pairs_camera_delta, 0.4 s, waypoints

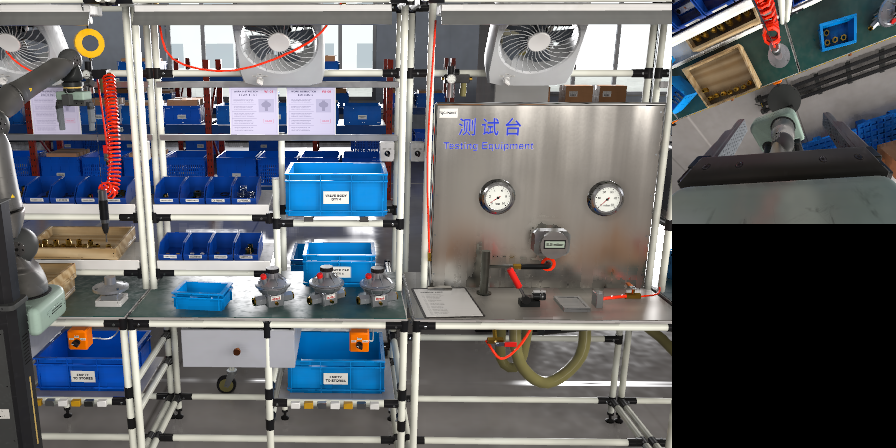R -894 -335 2310, 1 97 25, 96 6 -28, 110. Base. Camera 1676, 0 -97 -25

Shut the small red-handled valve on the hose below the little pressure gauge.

position x=-5 y=+2 z=+17 rotation rx=+2.0 ry=-4.1 rz=-4.1 grip=-54
